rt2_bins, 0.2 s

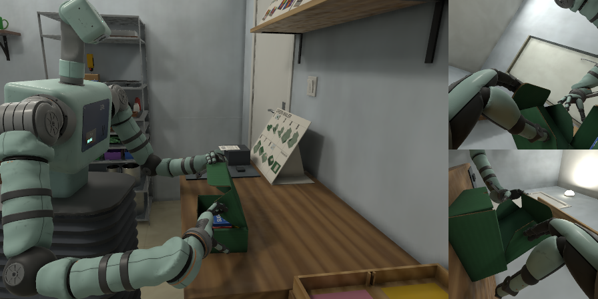R 492 -227 887, 61 59 -53, -12 73 67, 81, tips 12 -10 103, 18 90 104, 4 90 105. L 459 10 952, 19 -93 -32, 21 36 -91, 74, tips 13 4 104, 17 -83 105, 3 -83 105. Camera 490 -896 1276, 0 96 -27, 100 1 2

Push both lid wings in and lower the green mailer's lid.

0 127 128 127 127 126 128 1 128 128 128 128 128 128 128 128 128 125 128 125 130 116 128 25 128 128 128 128 128 128 128 128 128
